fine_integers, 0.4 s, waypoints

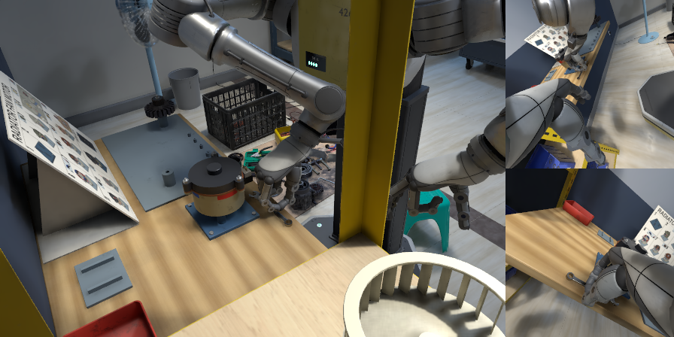R 449 117 5, 12 -1 -99, 96 -26 12, 0, tips 19 46 122, 20 57 122, 7 48 68, -11 46 61. L 330 369 52, 0 -1 -100, -47 88 0, 104, tips 9 10 133, 26 -112 134, 7 -112 135, -11 -43 71. Base. Camera 901 583 553, -53 -63 -56, -72 69 -8
44900,11710,454,24244,18602,1392,0,1887,4559,12186,2027,5683,12248,732,4837,6833,-1063,4635,6095,33010,36913,5177,7680,-30413,76,10370,876,1011,13281,2612,-11198,13450,682,-11238,13507,-1058,-4330,7122,0,0,0

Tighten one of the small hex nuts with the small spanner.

43221,12672,3532,24243,18599,1386,608,1674,3464,12254,1827,6583,12348,632,4737,7633,-1063,4335,7095,32986,36917,5190,7680,-30416,80,10311,840,1028,13343,2609,-11215,13445,720,-11318,13545,-1056,-4330,7131,-2,2,2
